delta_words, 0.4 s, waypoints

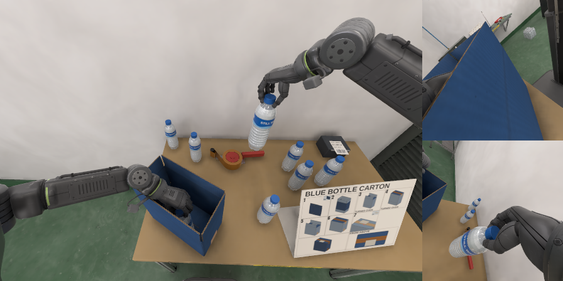R 164 275 407, 0 100 8, -72 -6 69, 22, tips 13 22 104, 19 56 105, 3 57 105, -10 50 102, -23 53 92. L -105 597 213, 10 99 -12, -98 12 16, 22, tips 12 -21 104, 17 -55 105, 3 -56 104, -10 -53 102, -23 -55 92. Base. Head 1 47. Camera 793, 0 73 68, 100 0 0

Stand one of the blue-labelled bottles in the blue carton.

R up 2 close 15t502521493i499487496m500491496r500500500 L right 1 down 5 near 2 tipright 1 open 3t500501500i500499500m500499500r500498500l500497500 E499500
